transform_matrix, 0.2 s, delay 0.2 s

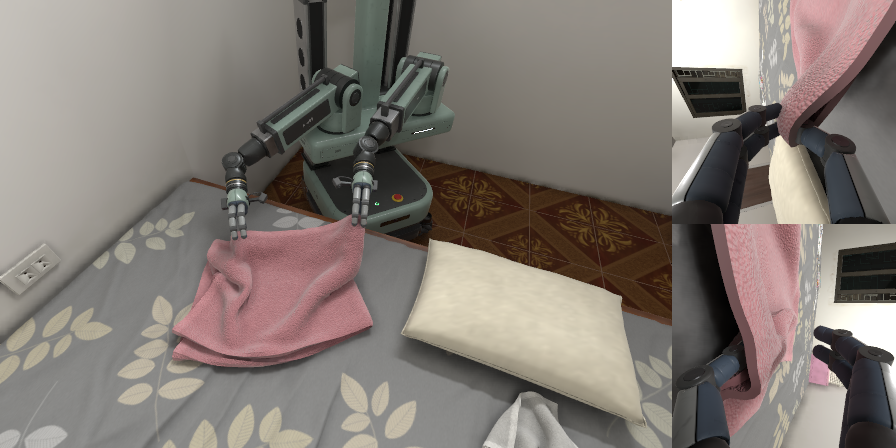R 427 -608 86, 93 -17 -32, 32 -6 95, 63, tips 0 -40 146, 12 40 147, -12 40 147. L 536 -313 141, 84 -47 -28, -24 14 -96, 0, tips 0 8 146, 12 -9 147, -12 -6 147. Camera 1068 -612 775, -63 28 -73, 39 92 1
right matrix: 0.179 0.320 0.930 0.427 0.984 -0.058 -0.170 -0.608 -0.001 0.946 -0.325 0.086; gripper: 0.063; thumb: 0.000 -0.040 0.146; index: 0.012 0.040 0.147; middle: -0.012 0.040 0.147
left matrix: -0.491 -0.243 0.837 0.536 -0.871 0.138 -0.471 -0.313 -0.001 -0.960 -0.279 0.141; gripper: 0.000; thumb: 0.000 0.008 0.146; index: 0.012 -0.009 0.147; middle: -0.012 -0.006 0.147

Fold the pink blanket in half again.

right matrix: 0.225 0.299 0.928 0.416 0.974 -0.066 -0.215 -0.627 -0.003 0.952 -0.306 0.085; gripper: 0.059; thumb: 0.000 -0.039 0.146; index: 0.012 0.038 0.147; middle: -0.012 0.038 0.147
left matrix: -0.490 -0.263 0.831 0.541 -0.872 0.149 -0.467 -0.302 -0.001 -0.953 -0.302 0.123; thumb: 0.000 -0.022 0.127; index: 0.012 0.014 0.135; middle: -0.012 0.017 0.134
